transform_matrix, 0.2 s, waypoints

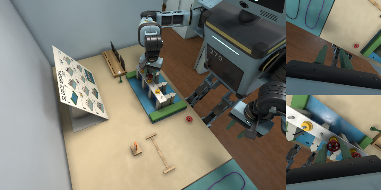R 484 -129 165, 1 0 -100, 71 -71 1, 36. L 366 327 233, -1 0 -100, 26 -97 0, 36. Base. Camera 789 382 757, -28 -54 -79, -90 44 1
right matrix: 0.708 0.706 0.007 0.484 0.707 -0.708 -0.004 -0.129 0.002 0.008 -1.000 0.165; gripper: 0.036
left matrix: 0.967 0.256 -0.007 0.366 0.256 -0.967 -0.002 0.327 -0.007 0.001 -1.000 0.233; gripper: 0.036
base: 0.000 0.000 0.000

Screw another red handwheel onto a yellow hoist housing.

right matrix: 0.708 0.707 0.007 0.484 0.707 -0.708 -0.004 -0.129 0.002 0.008 -1.000 0.163; gripper: 0.000
